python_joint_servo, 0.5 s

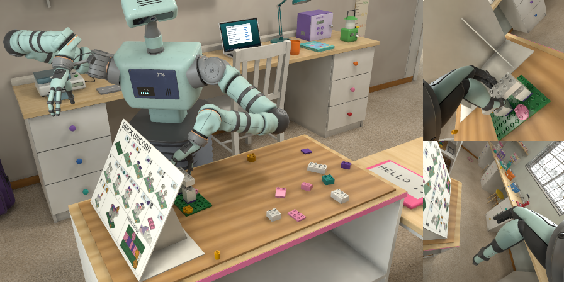R joints 121 73 -77 116 -127 98 -137, 516 -152 331, 3 0 -100, 100 0 3, 81, tips 13 -10 103, 18 89 104, 3 89 105. L joints 38 60 -20 122 91 -84 29, 478 196 97, 1 -1 -100, -68 73 -2, 28, tips 13 -19 105, 20 -60 105, 6 -60 105. Torso joints 172. Base. Camera 1596 545 797, -87 -20 -45, -20 98 -4
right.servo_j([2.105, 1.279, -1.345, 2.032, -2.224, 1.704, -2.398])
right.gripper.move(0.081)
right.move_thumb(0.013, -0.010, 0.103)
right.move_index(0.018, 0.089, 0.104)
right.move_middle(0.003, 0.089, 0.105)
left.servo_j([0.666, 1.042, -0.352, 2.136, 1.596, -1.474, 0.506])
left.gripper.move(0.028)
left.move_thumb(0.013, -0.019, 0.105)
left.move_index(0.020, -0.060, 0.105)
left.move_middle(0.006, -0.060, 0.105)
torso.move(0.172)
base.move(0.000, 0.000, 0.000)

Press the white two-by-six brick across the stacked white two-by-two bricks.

left.servo_j([0.628, 1.017, -0.359, 2.118, 1.551, -1.441, 0.462])
left.gripper.move(0.013)
left.move_thumb(0.014, -0.026, 0.103)
left.move_index(0.020, -0.057, 0.105)
left.move_middle(0.006, -0.056, 0.104)
